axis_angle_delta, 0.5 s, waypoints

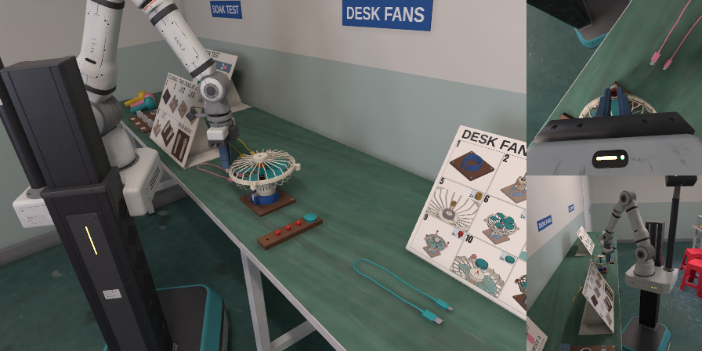R -20 -361 128, 0 1 -100, 96 -27 0, 11. Base. Camera -1034 -479 603, 89 2 -46, -4 -99 -11

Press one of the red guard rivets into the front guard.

position: -0.2 -0.6 0.4; rotation: 0.99 0.05 0.10 0.1; gripper: 2.4
base: 0.0 0.0 0.0
